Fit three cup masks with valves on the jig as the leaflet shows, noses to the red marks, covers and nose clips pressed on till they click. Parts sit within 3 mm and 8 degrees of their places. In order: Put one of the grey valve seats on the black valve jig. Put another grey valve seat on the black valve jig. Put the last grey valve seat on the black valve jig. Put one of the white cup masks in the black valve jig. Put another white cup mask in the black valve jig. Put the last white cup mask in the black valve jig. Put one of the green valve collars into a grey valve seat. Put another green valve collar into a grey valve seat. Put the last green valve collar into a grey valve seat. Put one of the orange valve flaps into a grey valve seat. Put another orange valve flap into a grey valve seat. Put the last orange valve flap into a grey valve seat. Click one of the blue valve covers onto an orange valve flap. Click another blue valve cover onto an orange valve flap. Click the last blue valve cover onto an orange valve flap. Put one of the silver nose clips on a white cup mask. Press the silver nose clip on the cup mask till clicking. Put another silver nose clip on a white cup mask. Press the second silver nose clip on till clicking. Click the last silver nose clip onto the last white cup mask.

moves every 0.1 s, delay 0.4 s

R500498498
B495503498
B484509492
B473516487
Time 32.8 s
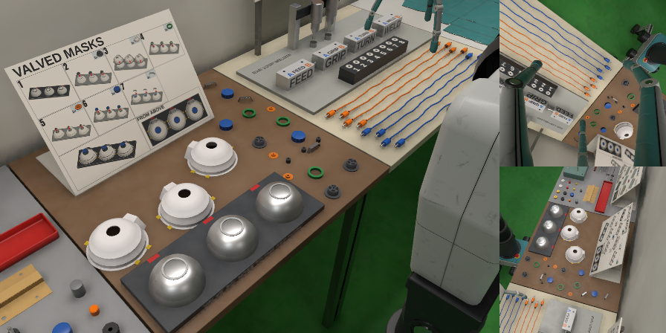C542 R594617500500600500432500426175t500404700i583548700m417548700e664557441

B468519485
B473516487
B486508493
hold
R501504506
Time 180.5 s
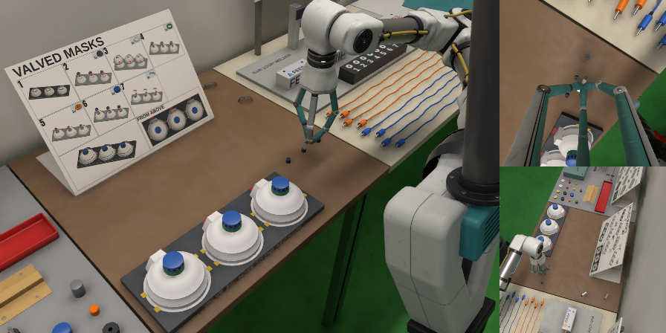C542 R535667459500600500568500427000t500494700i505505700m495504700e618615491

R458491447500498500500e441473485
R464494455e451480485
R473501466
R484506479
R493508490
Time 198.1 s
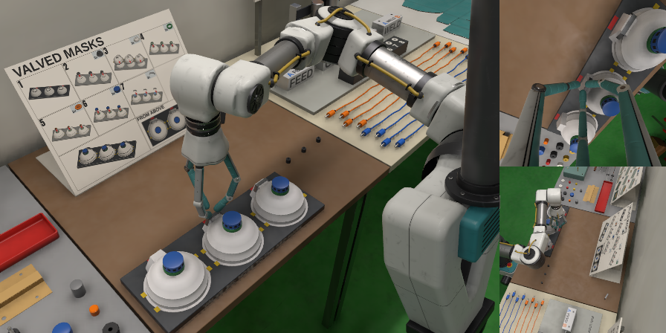C542 R480666402500600500570500429012t500488699i511506699m490506699e543605467

R503502496i500503501
R503502496m500504501
R503502495i501505501
R503498496m499505501
R502493496i502505501m499506501
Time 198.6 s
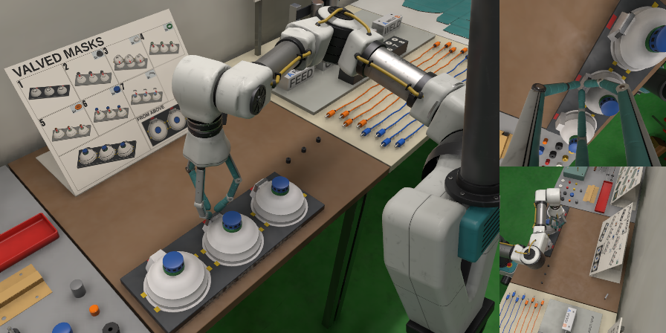C542 R480666401500600500570500429010t500488699i510503699m489503699e543605467

R502487496i502505502
R501483496i501501501m499501501
R502486496i500498500m500498500
Ri499497499
hold
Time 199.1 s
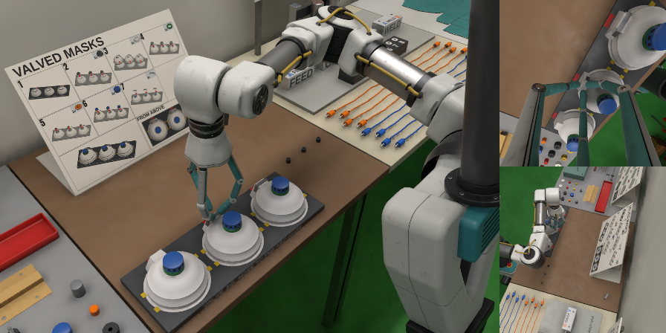C542 R481665400500600500570500429014t500488699i511508700m489508700e543604467

Rm500499500
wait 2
R500493499e502493500
R500487499e502490499
R500478499e502487498
R500473498
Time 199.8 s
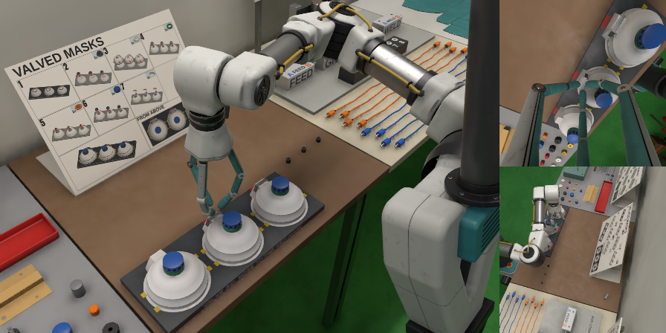C542 R482661399500600500570500429013t500488699i511507699m489506700e543602466

R500473499
R500478498
R500486499
hold
hold
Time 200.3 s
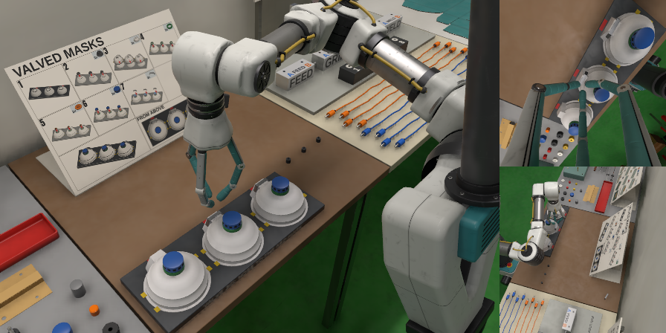C542 R482654400500600500570500429013t500488699i511507699m489506700e544598466

hold
hold
B504500500
B517500500
B531500500
B538500500
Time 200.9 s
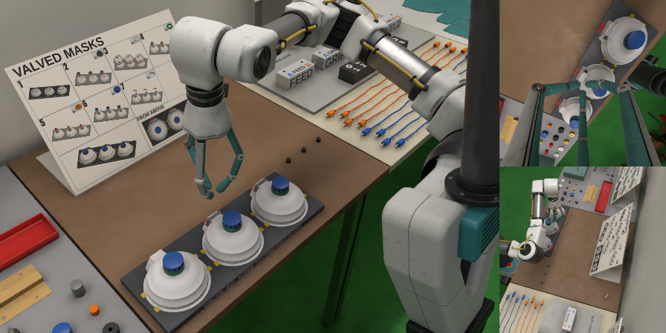C542 R482650400500600500570500429013t500488699i511507699m489506700e544595465

B533500500
B519500500
hold
hold
hold
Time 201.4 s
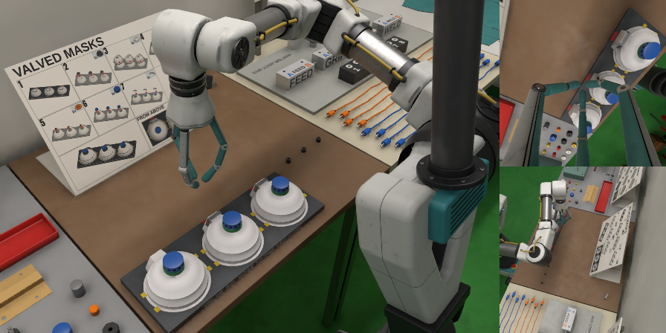C542 R473650409500600499570499429013t500488699i511507699m489506700e536595472

hold
hold
hold
R500494505t500498500i502501500m499501500e507491503
R500490514e513484505
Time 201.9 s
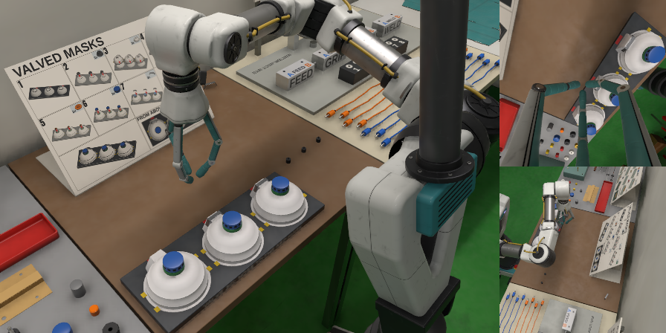C542 R471650410500600500570500429013t500488699i511507699m489506700e533595476

R500486531e522484512
R501487545500501500500e526494518
R501489558500502500500e529502522
R501491565500503500500e530504522
R501491567501504500500e532494518
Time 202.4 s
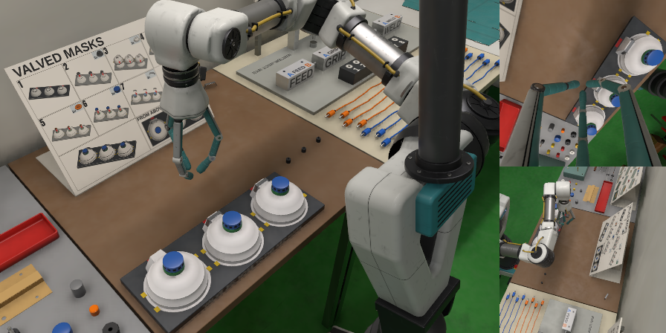C542 R471648413500600500570500429016t500486699i512507700m488507700e535592476

R501492567501505500500e531491515
R500492567501505500500e529495514
R500492567501504500500
R500492568501504500500
R501492567501504500500e516504509
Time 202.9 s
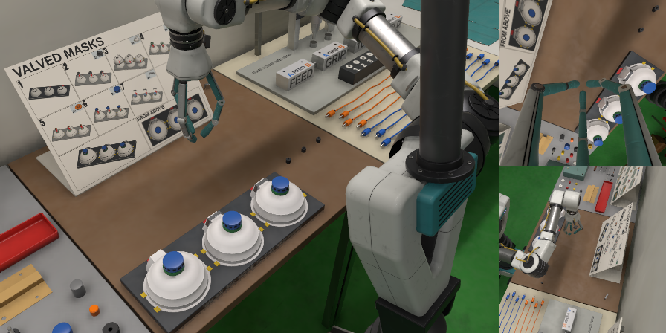C542 R471644439500600499568499426016t500486699i513508700m488507700e547590484

R501492567501505500500e515495505
R501491567501505500500e512491502
R500491567501505500500e508495501
R500492567501504500500e502502501
R500492567501504500500e497505500
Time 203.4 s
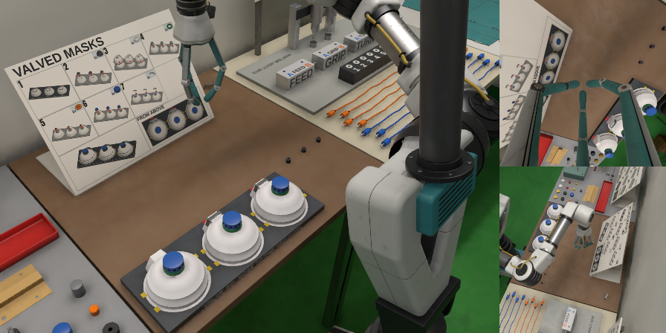C542 R471641468500600499563499422016t500486699i513508700m488507700e557590490

R501492567501504500500e492505498
R501491567501504500500e486504495
R501491567501504501500e480501492
R500494567502505501500
R500499566502505500500
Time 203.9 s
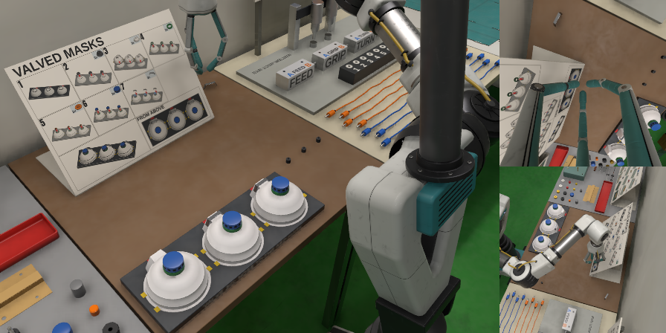C542 R470638497500600499557499418016t500486699i513508700m488507700e560588490

R501513560502505500500
R501529551502504500500
R501547535502504500500
R501558520502504500500
R501563507e511531517
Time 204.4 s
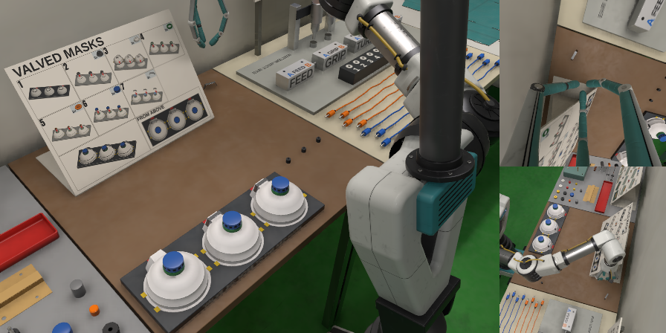C542 R470636526500600499552499415016t500486699i513508700m488507700e551588486

R501561501501502500500
R501550498
R500538497
R500521498
hold
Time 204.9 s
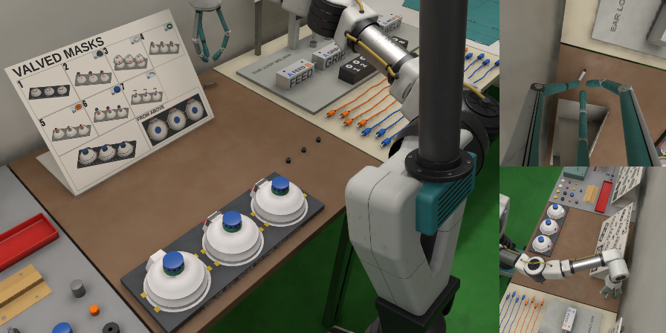C542 R470658539500600500547500412016t500486699i513508700m488507700e545599486

hold
hold
R501499498
hold
hold
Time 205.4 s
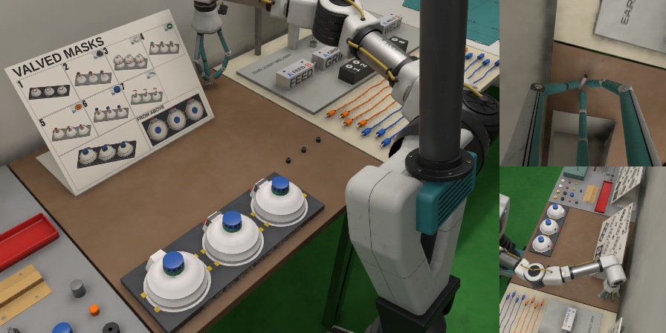C542 R470670539500600500547500412016t500486699i513508700m488507700e549606490

hold
R501498497
hold
R502498497
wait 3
R499504497
R499509497500499500500
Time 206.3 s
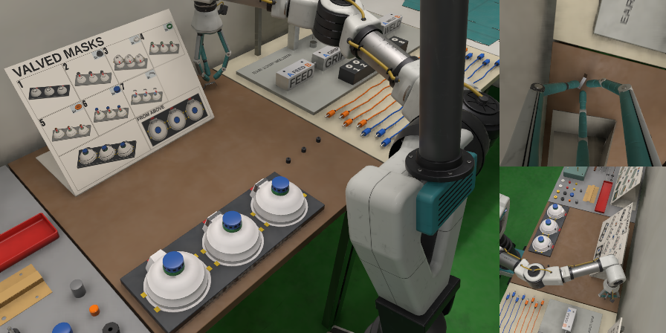C542 R470670539500600500547500412016t500486699i513508700m488507700e549606490

R499511497500498500500
R500509498
R501505498
hold
hold
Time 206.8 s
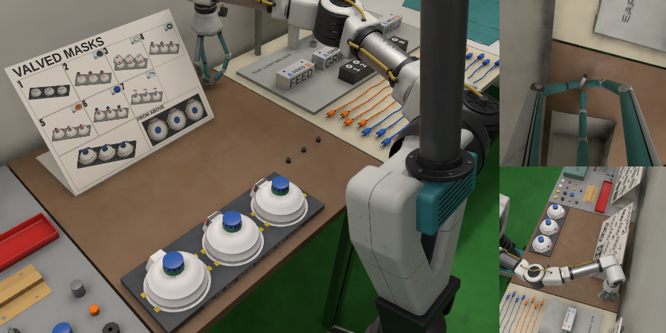C542 R470672539500600500547500412016t500486699i513508700m488507700e549607490

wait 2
Rt500504500i496497500m505497500
hold
Rt500504500i496497500m505497500
Rt500504500i495498500m505497500
Rt500504500i495498500m505497500
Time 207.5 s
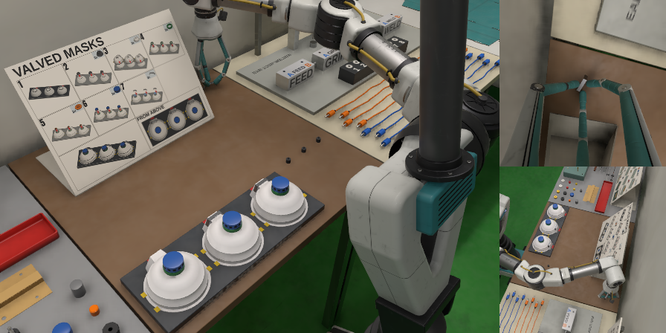C542 R470675538500600500548500412016t500486699i513508700m488507700e550608490

Rt500504500i495498500
Rt500505500i496498500
Rt500502499i496498498m505497498
Rt500506497i491495495m510494495
Rt500507497i490494495m511493495
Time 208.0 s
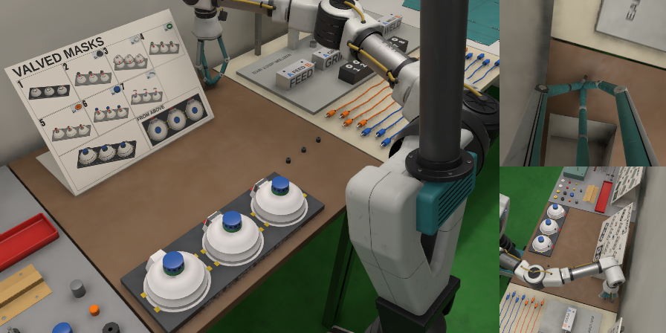C542 R470675538500600500548500412001t500492699i506504700m495503700e550608491

hold
R501499498
R501497498
R501492498
R505485494
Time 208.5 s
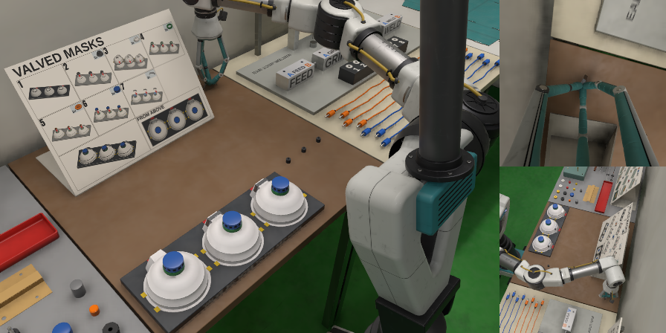C542 R470675539500600500548500412000t500493699i505503700m496503700e550608490

R513478486
R524472475500499500500e539486515
R533466465e552483517
R536464456499498500500e553482515
R533465449499497500500e547485511
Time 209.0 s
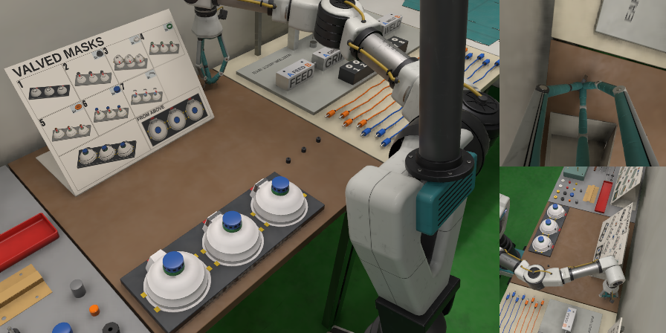C542 R470673538500600500548500412000t500493699i505503700m496503700e550607491

R524471441499496500500e535489507
R512478435499496500500e520491503
R501486431499496499500e507494500
R492493430499496499500e494493497
R487499430499496499500e487495496
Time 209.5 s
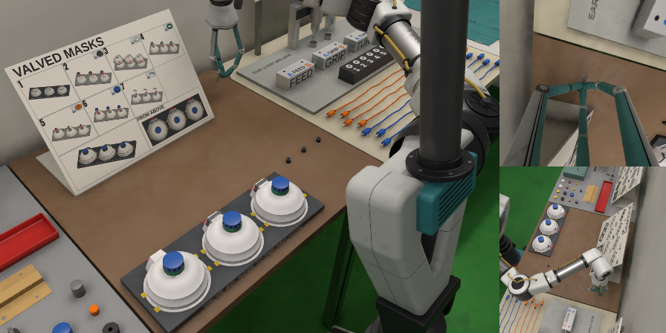C542 R482660525499600501550501413000t500493699i505503700m496503700e571600498

R485500429e483495495
R485500429499497500500e479496494
R484501430499496500500e477496493
R484501430499496500500e473496491
R485501430499496500500e472496490
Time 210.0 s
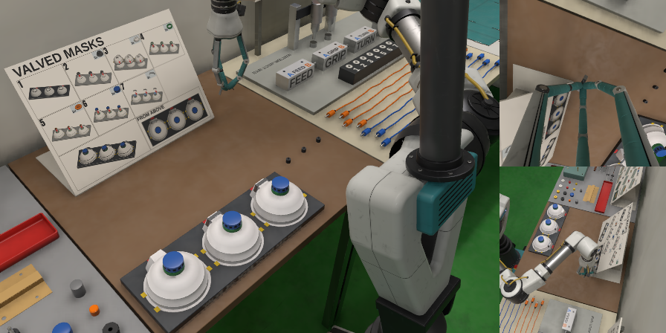C542 R484655497500600501555501417000t500493699i505503700m496503700e575596498

R485501430499496500500e468495487
R485501430499496500500e468495486
R484501430500496500500e464496483
R484501430500496500500e463496481
R484501430500496500500e462495478
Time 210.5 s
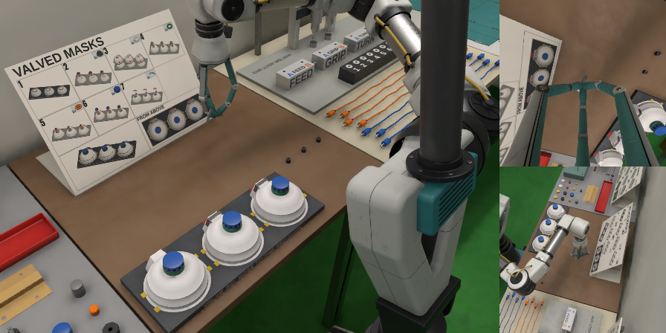C542 R478655468500600500559501419000t500493699i505503700m496503700e565593494

R485501430499496500500e461495475
R485501431499496500500e461494472
R485501431
R484501431500497500500
R485501430500496500500
